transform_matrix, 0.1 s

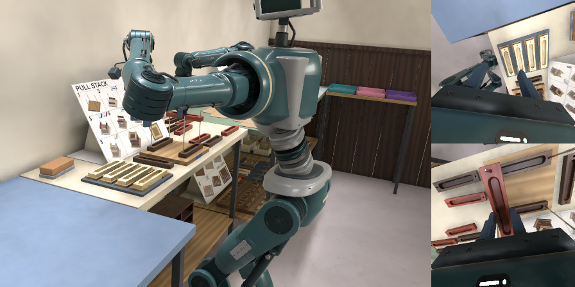R 440 -84 143, 0 -1 -100, -14 99 -1, 30. L 290 330 225, 0 0 -100, 93 -37 0, 66. Base. Camera -401 1114 493, 47 -83 -30, -86 -51 6
right matrix: -0.991 -0.137 0.002 0.440 -0.137 0.991 -0.008 -0.084 -0.001 -0.008 -1.000 0.143; gripper: 0.030
left matrix: 0.368 0.930 0.000 0.290 0.930 -0.368 -0.001 0.330 -0.001 0.000 -1.000 0.225; gripper: 0.066
base: 0.000 0.000 0.000

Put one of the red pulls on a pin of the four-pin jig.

right matrix: -0.991 -0.137 0.004 0.441 -0.137 0.991 -0.007 -0.083 -0.003 -0.007 -1.000 0.093; gripper: 0.020
left matrix: 0.368 0.930 0.000 0.290 0.930 -0.368 -0.001 0.330 -0.001 0.000 -1.000 0.224
